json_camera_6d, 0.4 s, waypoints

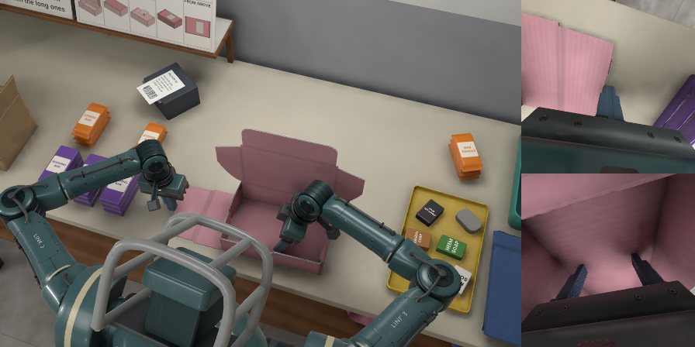R 57 145 1454, -30 44 84, -30 80 -53, 80. L -226 81 1512, 10 58 81, -95 -17 25, 0. Base. Camera 1305, -3 -56 -83
{"right": {"position": [0.057, 0.145, 1.454], "rotation": [0.906, 0.408, 0.110, -0.295, 0.797, -0.526], "gripper": 0.080}, "left": {"position": [-0.226, 0.081, 1.512], "rotation": [-0.283, 0.797, -0.534, -0.954, -0.174, 0.246], "gripper": 0.000}, "base": [0.000, 0.000, 0.000]}

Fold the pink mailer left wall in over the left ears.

{"right": {"position": [0.056, 0.152, 1.463], "rotation": [0.910, 0.401, 0.109, -0.288, 0.799, -0.528], "gripper": 0.080}, "left": {"position": [-0.219, 0.076, 1.502], "rotation": [-0.293, 0.795, -0.532, -0.832, 0.063, 0.551], "gripper": 0.000}, "base": [0.000, 0.000, 0.000]}
